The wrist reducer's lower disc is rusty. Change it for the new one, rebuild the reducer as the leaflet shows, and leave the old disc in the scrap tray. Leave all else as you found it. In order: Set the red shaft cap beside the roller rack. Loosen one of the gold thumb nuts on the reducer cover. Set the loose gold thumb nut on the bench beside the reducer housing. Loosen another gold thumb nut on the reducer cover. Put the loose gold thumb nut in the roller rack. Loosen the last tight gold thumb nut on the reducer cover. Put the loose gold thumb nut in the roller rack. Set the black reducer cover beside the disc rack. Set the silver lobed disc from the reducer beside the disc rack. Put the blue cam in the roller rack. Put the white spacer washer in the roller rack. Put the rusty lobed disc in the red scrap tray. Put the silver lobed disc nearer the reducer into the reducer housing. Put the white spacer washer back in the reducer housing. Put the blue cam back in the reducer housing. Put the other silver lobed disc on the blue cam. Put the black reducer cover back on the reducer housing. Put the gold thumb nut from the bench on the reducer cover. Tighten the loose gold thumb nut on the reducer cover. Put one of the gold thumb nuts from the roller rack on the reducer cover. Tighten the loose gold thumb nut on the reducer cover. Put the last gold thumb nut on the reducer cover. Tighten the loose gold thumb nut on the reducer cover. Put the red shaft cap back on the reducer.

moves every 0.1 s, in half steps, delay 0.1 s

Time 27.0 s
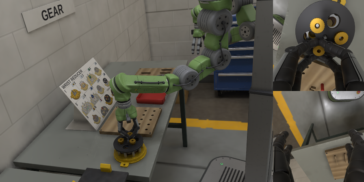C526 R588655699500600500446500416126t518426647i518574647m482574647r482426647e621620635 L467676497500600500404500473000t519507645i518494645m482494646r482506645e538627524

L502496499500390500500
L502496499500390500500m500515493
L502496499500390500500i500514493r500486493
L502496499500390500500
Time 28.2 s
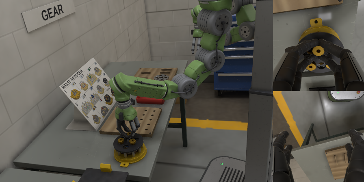C526 R588655699500600500446500416126t518426647i518574647m482574647r482426647e621620635 L467675496500600500598500478000t519506646i518494645m482494646r482505645e535637523

L504496499500388500500e498500499
L502496499499390502500e500496500
L504496499499390502500
L504494499500398500500
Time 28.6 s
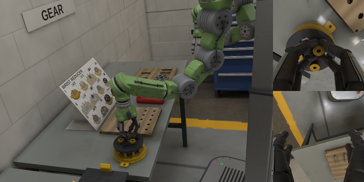C526 R588655699500600500446500416126t518426647i518574647m482574647r482426647e621620634 L467675496500600500581500559000t519506646i518494645m482494646r482506645e535638523

L502496499500436500500
hold
hold
hold
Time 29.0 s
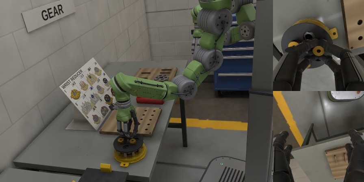C526 R588655699500600500446500416126t518426647i518574647m482574647r482426647e621620634 L467675496500600500561500580000t519506646i518494645m482494646r482506645e535638523

L504494501
L504492501500508500500t499495497i500509496m500510495r500491496
L504484499500550500500t499503499i500499499m500499498r500501499
L504478499500594500500t499508501i500492501m500492501r500508501
L504480501500614500500t499509501i500492501m500491501r500509501
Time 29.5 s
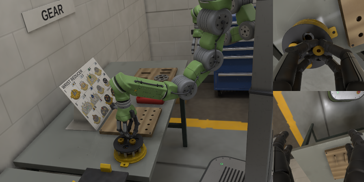C526 R588655698500600500446500416126t518426647i518574647m482574647r482426647e621620634 L467674496500600500579500561000t519508646i518492646m482493645r482508646e535636523

L504490501500618500500t500508501i500492501m500490502r500508501
L504498501500618500500t500503500i500496500m500496500r500504500
L502500501500616500500i500499500m500499500r500501500
L500500500500616500500t500499500
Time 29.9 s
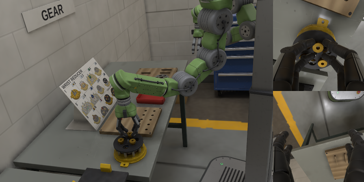C526 R589655699500600500446500416126t518426647i518574647m482574647r482426647e621620635 L467672496500600500597500477016t518516647i518484646m482484647r482516647e536633523

L502500501500616500500t500499500
L502498501500616500500
L504498501500616500500
L504496501500616500500
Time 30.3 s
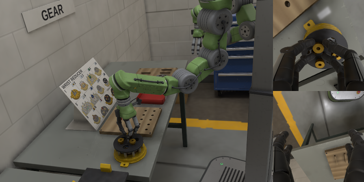C526 R588655699500600500446500416126t518426647i518574647m482574647r482426647e621620635 L467673496500600500543500410015t518515646i518485646m482485646r482516647e536629524

L502498499500616500500
L502498499499616502500
L502500501499616502500
L502498501500616500500
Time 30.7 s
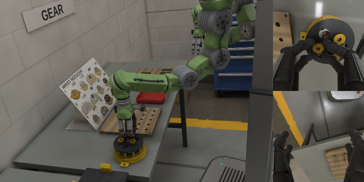C526 R588655699500600500446500416126t518426647i518574647m482574647r482426647e621620635 L467673496500600500457500410015t518515646i518485646m482485646r482515647e537626524

L502498501500616500500
L504498501500616500500
L502498501500616500500
L502498499499616502500
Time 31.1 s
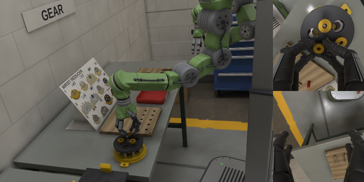C526 R588655699500600500446500416126t518426647i518574647m482574647r482426647e621620635 L467673496500600500406500466015t518515646i518485646m482485646r482515647e538623524

L502498501499616502500
L502498501500616500500
L502498501500616500500
L502498499499616502500
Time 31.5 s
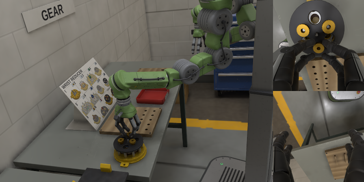C526 R588655699500600500446500416126t518426647i518574647m482574647r482426647e621620635 L467673496500600500415500552015t518515646i518485646m482485646r482515647e538619524

L502498499499616502500
L504506499500616500500
L502514501500608500500
L502512501500568500500
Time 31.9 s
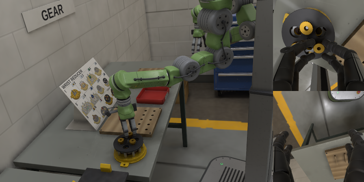C526 R588655699500600500446500416126t518426647i518574647m482574647r482426647e621620635 L467674496500600500497500600015t518515646i518485646m482485646r482515647e539615525

hold
hold
hold
L502498501500500500500
Lt500498500i500502500m500503500r500497500
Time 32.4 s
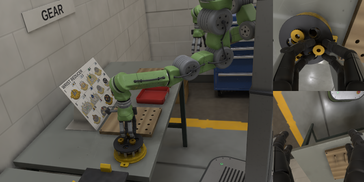C526 R588655699500600500446500416126t518426647i518574647m482574647r482426647e621620635 L467675496500600500517500599015t518515646i518485646m482485646r482515647e539615525

Lt500495500i500505500m500505500r500495500
Lr500495500
Lt500495500i500505500m500505500r500495500
Lt501500500i500505500m500505500r500495500
Lt500501500i500505500m500505500r500495500
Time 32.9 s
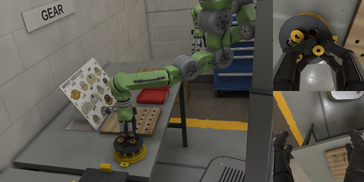C526 R588655699500600500446500416126t518426647i518574647m482574647r482426647e621620635 L467675496500600500517500599006t518511647i518489647m482489647r482511647e539615525

Li500506500m500506500r500494500
Lt500496499i500504498m500504498r500496498
Lt500492497i500510495m500509495r500490495
Lt500488495i500516491m500515491r500484491
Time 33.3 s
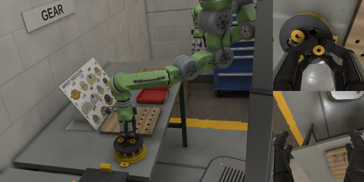C526 R588655699500600500446500416126t518426647i518574647m482574647r482426647e621620635 L467675496500600500517500599004t519512647i518491648m482493647r482508648e539615525

Lt500488495i500518491m500516492r500483491
Lt499492497i500514494m500513494r500486493
hold
Lt499493497i500514494m500513494r500486493
L504496501500492500500i500514493r500485493
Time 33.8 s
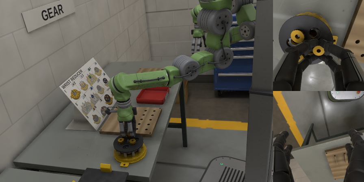C526 R588655699500600500446500416126t518426647i518574647m482574647r482426647e621620635 L467675496500600500517500599000t519506645i518493646m482494646r482507646e539615525

L504496501500450500500
L504496501499408502500t499491496i500515493m500515493r500484493
L504496501499388502500i500516492m500516492r500484492
L502496501500384500500
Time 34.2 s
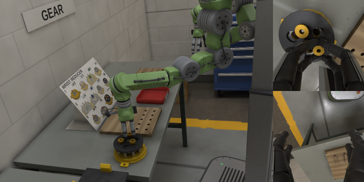C526 R588655699500600500446500416126t518426647i518574647m482574647r482426647e621620635 L467675496500600500470500595000t519507646i518494646m482494646r482506646e539618525

L502496501500382500500
L502496501500384500500
L502498501500384500500
L502496501500384500500
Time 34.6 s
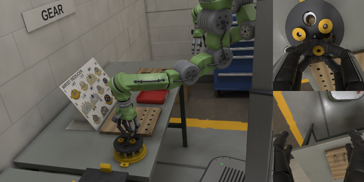C526 R588655699500600500446500416126t518426647i518574647m482574647r482426647e621620635 L467675496500600500411500546000t519507646i518494646m482494646r482506646e538621525

L502496501500384500500
L502498499500384500500
L502496499500384500500
L502496499500382500500
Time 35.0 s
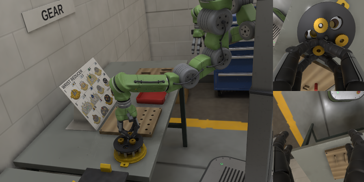C526 R588655699500600500446500416126t518426647i518574647m482574647r482426647e621620635 L467675497500600500413500450000t519507646i518494646m482494646r482506646e538626524

L502498499500382500500
L502496499500384500500
L504496499500384500500
L504498499500384500500
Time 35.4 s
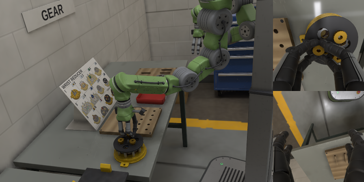C526 R588655699500600500446500416126t518426647i518574647m482574647r482426647e621620635 L467675497500600500474500404000t519507646i518494646m482494646r482506646e537629524

L504498499500384500500
L504496499500384500500
L504496499500382500500
L504496499500382500500
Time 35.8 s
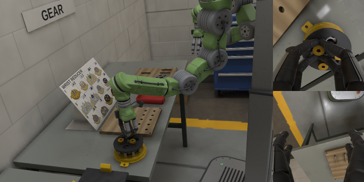C526 R588655699500600500446500416126t518426647i518574647m482574647r482426647e621620634 L467675497500600500558500419000t519506646i518494646m482494646r482506646e536633524

L504496499500384500500
L504496499500384500500
L504498499500384500500
L504496499500384500500
